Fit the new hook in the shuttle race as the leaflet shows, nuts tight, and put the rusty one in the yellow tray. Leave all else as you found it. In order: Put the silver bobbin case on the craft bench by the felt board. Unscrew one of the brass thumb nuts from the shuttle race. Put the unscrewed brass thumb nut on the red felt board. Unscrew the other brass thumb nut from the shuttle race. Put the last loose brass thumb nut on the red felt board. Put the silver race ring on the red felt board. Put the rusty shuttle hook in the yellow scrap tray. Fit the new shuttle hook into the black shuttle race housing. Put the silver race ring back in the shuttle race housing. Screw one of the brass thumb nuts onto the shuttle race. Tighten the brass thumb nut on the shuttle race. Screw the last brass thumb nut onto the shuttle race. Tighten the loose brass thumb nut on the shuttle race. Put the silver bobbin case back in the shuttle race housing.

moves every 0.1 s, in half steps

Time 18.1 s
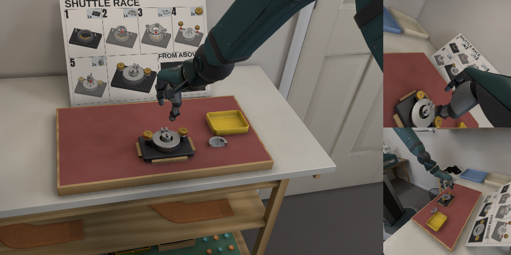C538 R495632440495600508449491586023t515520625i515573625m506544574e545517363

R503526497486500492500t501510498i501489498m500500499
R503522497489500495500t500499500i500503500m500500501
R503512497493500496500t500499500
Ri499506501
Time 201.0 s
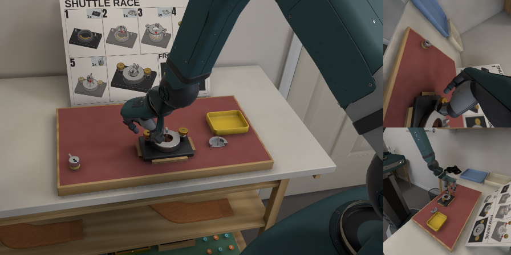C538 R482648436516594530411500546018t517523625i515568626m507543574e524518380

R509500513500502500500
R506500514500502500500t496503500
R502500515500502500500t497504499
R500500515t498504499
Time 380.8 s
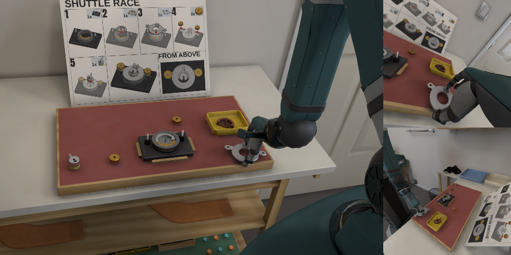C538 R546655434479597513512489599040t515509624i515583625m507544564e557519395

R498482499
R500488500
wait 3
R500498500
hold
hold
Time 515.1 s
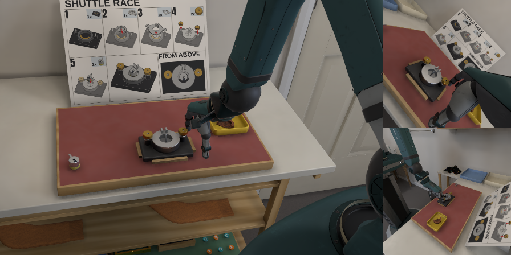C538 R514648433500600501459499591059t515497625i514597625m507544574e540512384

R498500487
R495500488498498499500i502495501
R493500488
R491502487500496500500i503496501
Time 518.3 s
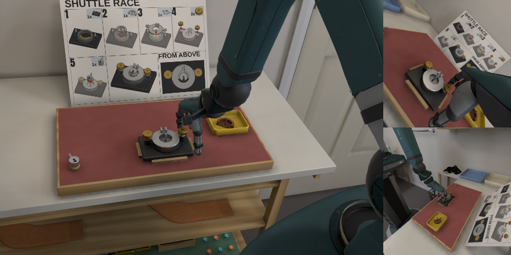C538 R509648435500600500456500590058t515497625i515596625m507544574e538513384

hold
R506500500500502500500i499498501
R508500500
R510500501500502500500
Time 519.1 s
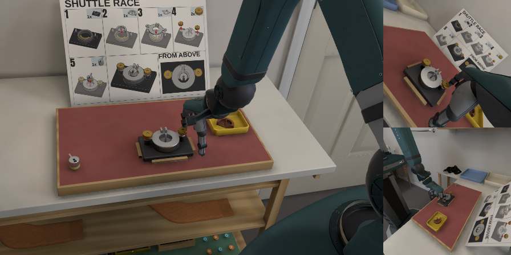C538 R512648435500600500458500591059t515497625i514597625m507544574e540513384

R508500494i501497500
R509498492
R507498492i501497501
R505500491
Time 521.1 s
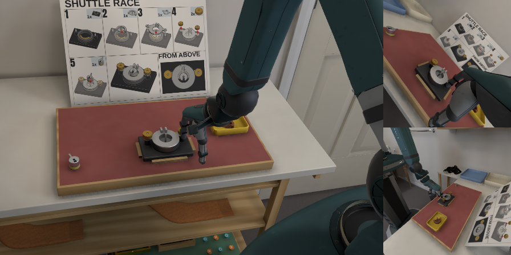C538 R511648428500600500455500590055t515497625i517590627m507544574e538511382

R486500506500498500500i500511497
R485500508i500513497
R486500511i499514497
R490500514i498514497
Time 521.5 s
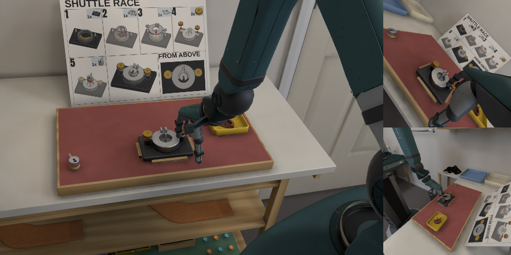C538 R509648429500600500454500589058t515497625i518595626m507544574e537511382

R494498513
R497498512502500501500i497507498
R497498512i497502499
R499500512i498497500
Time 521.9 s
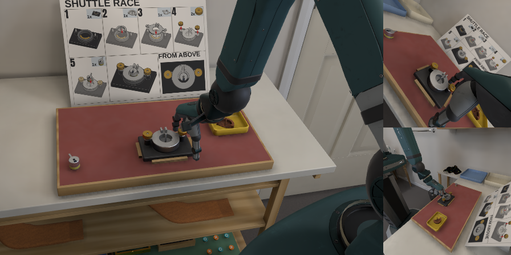C538 R508648431500600500454500589063t515497625i516605623m507544574e537512382

R499500512i500493502
R501500511i500493502
R502500509500502500500i500494502
R504500507i500495501
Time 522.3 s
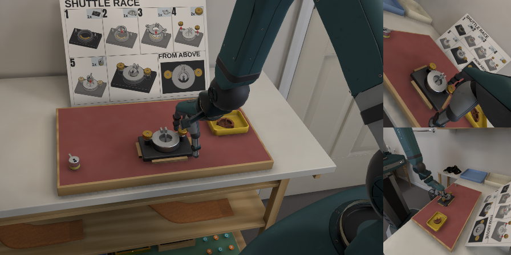C538 R507648433500600501454499589059t515497625i515598625m507544574e537512383

R504500507i500495501
R506500508500502500500
R508500509
R510500507498502499500i499497500
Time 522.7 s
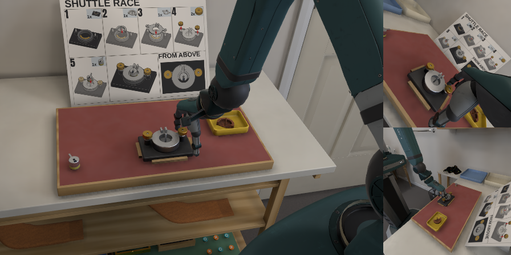C538 R508648435500600501455499589058t515497625i516596626m507544574e538513384

R509500505498502499500i498498500
R505500512500502500500
R499500516
R498498514
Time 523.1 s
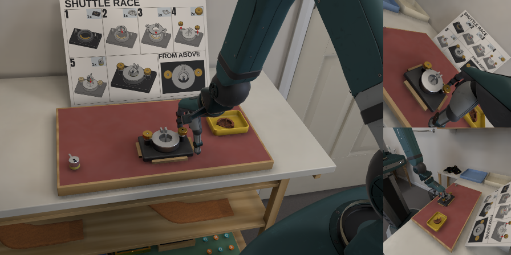C538 R509648437500600500456500590057t515497625i514594626m507544574e538513384

Ri501501500
R500500500i501502500
hold
hold
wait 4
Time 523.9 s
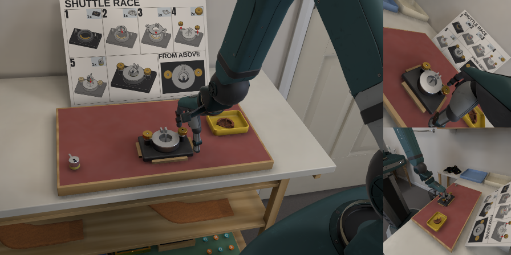C538 R508648438500600500456500590058t515497625i515596626m507544574e538513384

R498500501501494496500
R496500505505486491500
R494500507508478486500
R491500508511472484500
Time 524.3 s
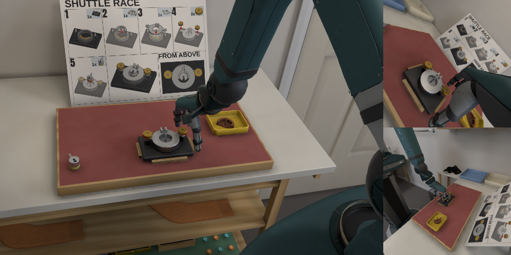C538 R508648438504600502451500587058t515497625i515596626m507544574e538514384

R490500507511470482500
R490500505513470483500
R492502506515470484500
R492502506515470484500
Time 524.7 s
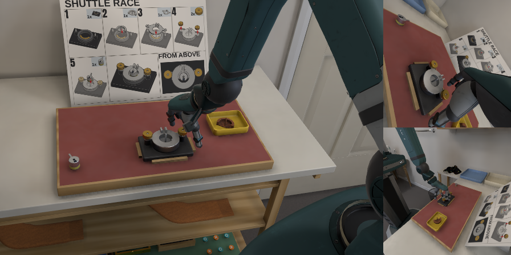C538 R507648440516598515432500573058t515497625i515596626m507544574e536515384

R492502506517470484500
R493500504519472485500
R495502503518476487500
R496502501514480489500
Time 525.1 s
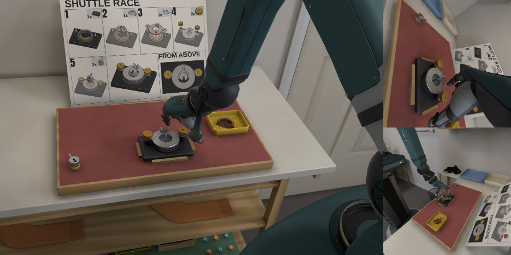C538 R506648442521593531418500558058t515497625i515596626m507544574e535516385

R498502499508488494500
hold
hold
hold
Rt500504500i500496500
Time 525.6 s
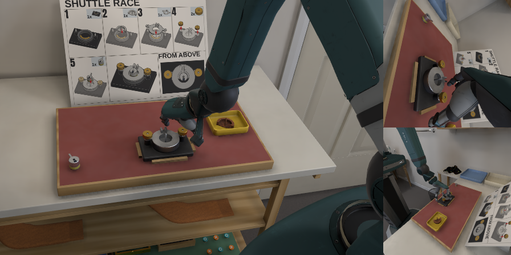C538 R505648442522591535416500554055t515499625i515594626m507544574e534516385

hold
Rt500504500i500496500
Rt500504500i500497500
Rt500504500i500496500
Rt500504500
Rt500504500i500496500
Rt500504500i500496500
Rt500504500
Rt500504500i500496500
Ri500496500
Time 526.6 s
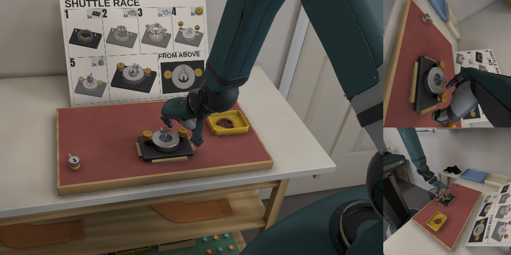C538 R505648442522591535416500554041t516508625i515585626m507544574e534516385

Rt500503500i500496500
Rt500503500i500496500
Rt500503500i500496500
Rt500503500i500495500
Rt500504500i500495500
Rt500504500i500494500
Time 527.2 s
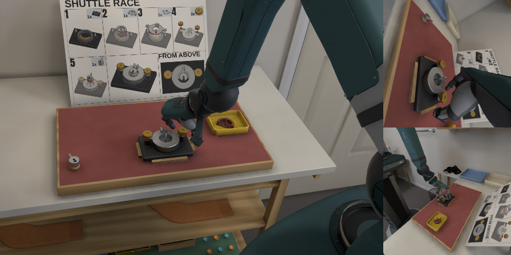C538 R505648442522591535416500554033t515513625i515577626m507544574e534516385

Rt500504500i500494500
Rt500504500i500494500
Rt500504500i500494500
Rt500505500i500494500
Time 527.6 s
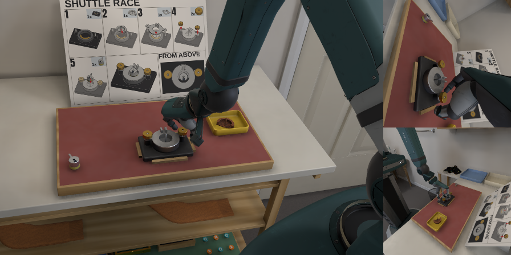C538 R505648442522591535416500554024t515518625i516569626m507544574e534516385

Rt500505500i500494500
Rt500505500i500494500
Rt500505500i500494500
Rt500505500i500499500
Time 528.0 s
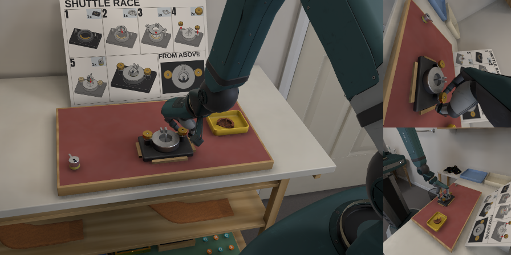C538 R505648442522591535416500554016t516523625i515565626m507544574e534516385

Rt500505500i500499499
Rt500506500
Rt499506500
Rt499501500i500498500
Rt501516495i503482494m500500498
Rt504531487i506467485m500500497
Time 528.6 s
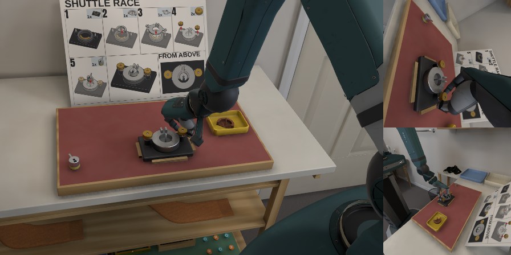C538 R505648442522591535416500554009t515530625i515564626m507544574e534516385

Rt506542478i509458476
Rm500500497
Ri509459476m500500497
Rm500500497
Rm500500497
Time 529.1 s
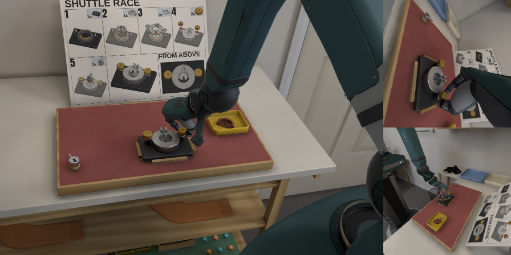C538 R506649442522591535416500554007t515532624i515562625m507544568e534516385

hold
R498498499498504501500m500500497
R498498501492510506500
R499498502486518511500m500500497
R499496502483524514500
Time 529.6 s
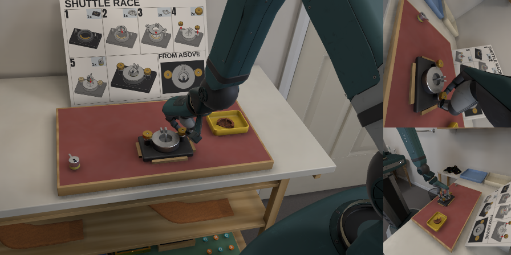C538 R506649442521593529419500559007t514532624i515562625m507544565e535516385

R499496504481528515500m500500497
R499498504481530515500
R501498504482530518500
R501498502485530516500
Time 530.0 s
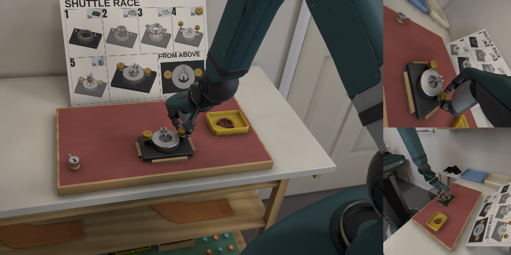C538 R506649442515598513433500574007t512532624i515562625m507544563e536516385

R501496502487530517500t510541478i509460477m499501500
R501498502489530518500
R501498502489528518500
R501498502492524514500
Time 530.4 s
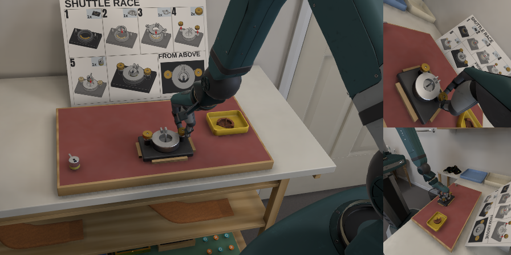C538 R506648442505600503449500586007t512532624i515562625m506545563e537515386

R499498502495516511500
hold
R498500501499502502500
hold
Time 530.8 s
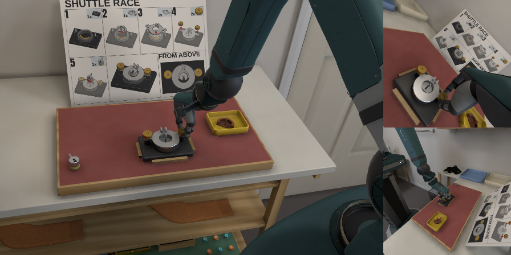C538 R506648443500600501456500590007t512532624i515562625m506545563e537515386

Rt512541478
R498498501499504502500
R499498502496510507500
R499500502495518511500
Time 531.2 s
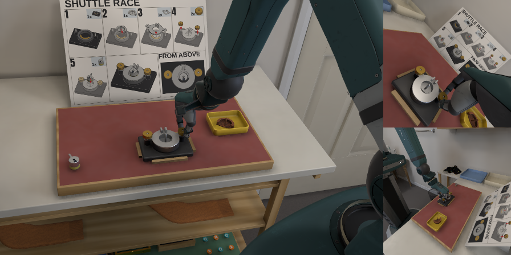C538 R506648443498600499458500591007t514532624i515562625m506545563e538515386

R499500502496522515500
R499500502495526517500
R499500502494528519500
R499500502494528519500
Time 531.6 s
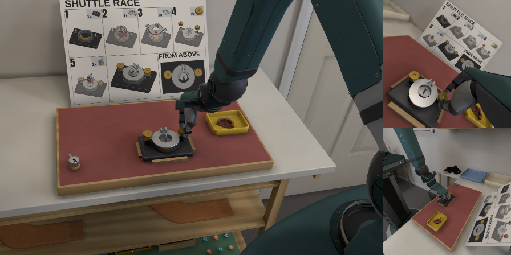C538 R506648443485599497477500597007t515531624i515562625m506545563e538516386

R499500502496528520500
R500500500498528522500
R500500500500528523500
R500502500500524523500
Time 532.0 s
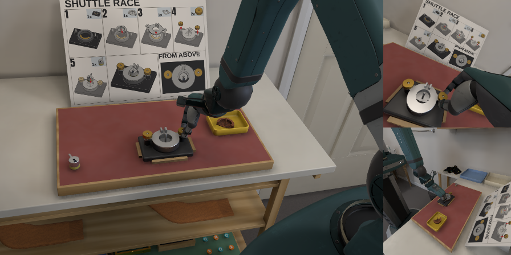C538 R507648442470595499496500600007t515532624i515562625m506545563e539516387

R498500501501520519500
R498500501500514515500
hold
hold
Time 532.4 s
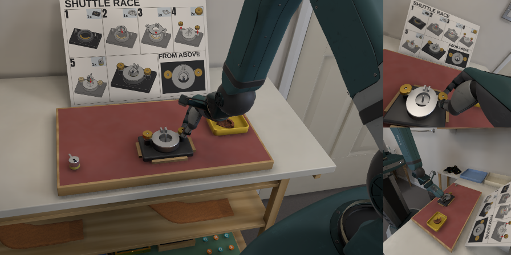C538 R507648442463593502504500600007t514532624i515562625m506545563e539517388

hold
Rt506522492i504478492
Rt499500500i500499500
Rt500498500i500502500
Rt500496500i500504500
Rt501490499i500509499m500500502
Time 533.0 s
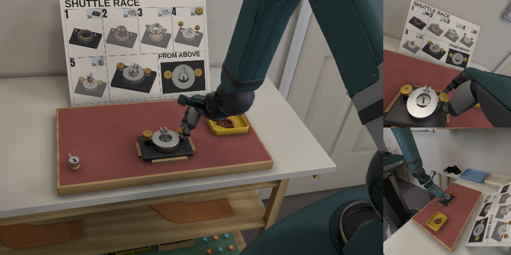C538 R506648443463593502504499600013t513528624i515566625m506545563e539517388

Rt502491500i500510500m500501504
Rt502494500i500505500m500500506
R500500500t501499500m500500506
R498500501500494494500t500501500i500498500m500499505
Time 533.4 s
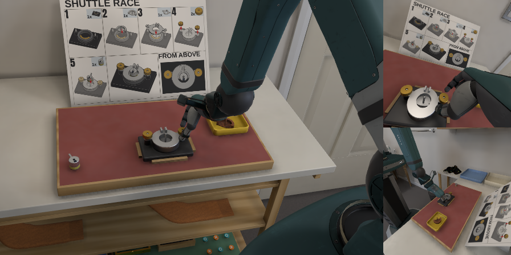C538 R506648443463593502504500600023t515521624i515573625m506545569e539517388

R498498501499480481500m500499505
R495496503503466470500m500499504
R493496502505454462500t500501500m500499503
R492498500507446460500
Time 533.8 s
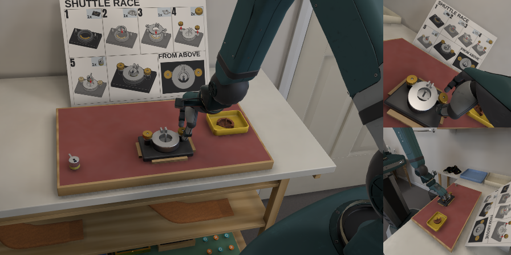C538 R506648443480598497483499598022t515521624i515572625m506544573e539516387

R490498499512444460500
R493500496515444463500
R493500496518444466500
R493502494524444467500
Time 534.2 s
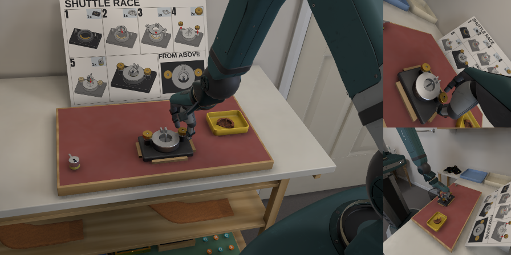C538 R506648443507600505445500584021t515522624i515572625m506543574e537515385

R493502494528442469500
R496502493529448471500
R498502493528456475500
R500502494520472483500
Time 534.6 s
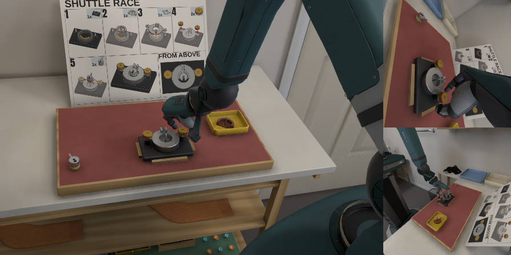C538 R505648442522592533417500556021t515522624i515572625m506543574e535516385

R501500498510486493500
R500500500
R500500500500500500500
hold
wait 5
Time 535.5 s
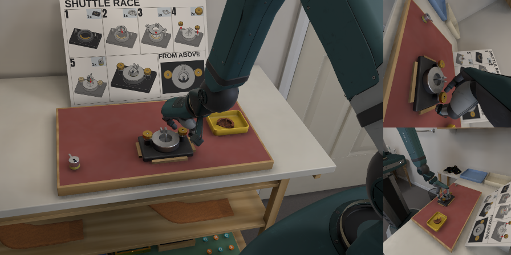C538 R505648442522591535415500553021t515522624i515572625m506543574e534516385

hold
Rt500504500i500495500
hold
Rt500504500i500495500
Rt500504500i500495500
Ri500495500
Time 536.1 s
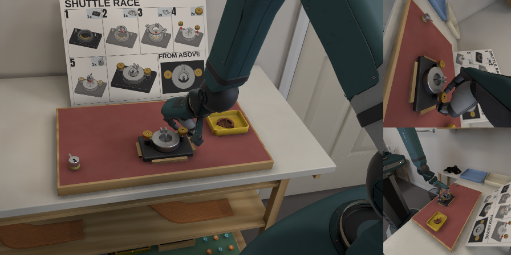C538 R505648442522591535416500553014t515526624i516566625m506543574e534516385

Rt500503500i500495500
Rt500504500i500495500
Rt500506499i500493498
Rt502520494i504479492m500500497
Rt504533486i507468484
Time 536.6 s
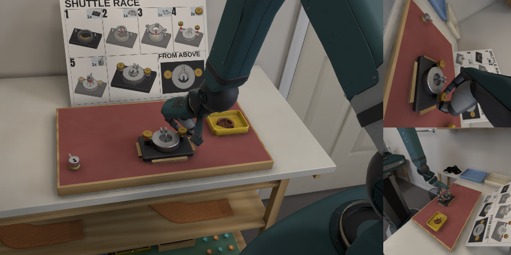C538 R505648442522591535416500553009t515529624i516562625m506543574e534516385

Rt505537482i507464480m500500497
Rt505540480i507462478m500500497
Rt506539480m500500497
Rm500500497
Rm500500497
R499500498498504501500
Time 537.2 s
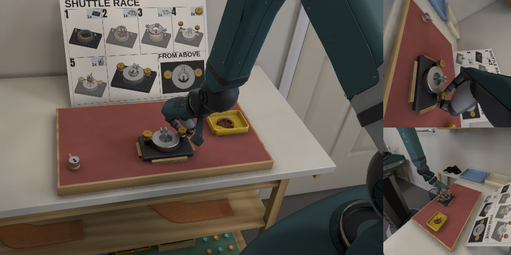C538 R505649443522591535416500554007t514531624i516561625m506544567e534516385

R498498499492510506500i508462478m500500497
R500498500487518509500
R499498502482524513500m500500497
R499498502481528515500
